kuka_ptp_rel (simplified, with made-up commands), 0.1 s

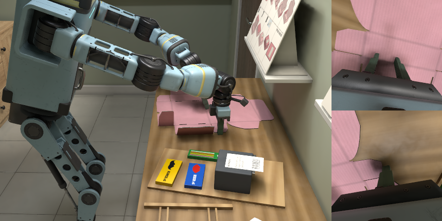R joints 86 15 -85 42 75 -74 29, 614 -193 12, 0 0 -100, 0 -100 0, 0. L joints 84 10 -91 65 51 -66 65, 593 44 17, 35 0 -94, 0 -100 0, 44. Torso joints 472. Base. Camera 344 -1471 770, 4 89 -46, 100 -5 -1

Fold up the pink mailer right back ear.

R: PTP_REL {A1 -0.21, A2 1.21, A3 0.99, A4 1.39, A5 0.91, A6 0.22, A7 -0.58}
L: PTP_REL {A1 0.02, A2 0.05, A3 -0.01, A4 0.17, A5 -0.05, A6 -0.06, A7 0.11}
L: GRIP(43.7)
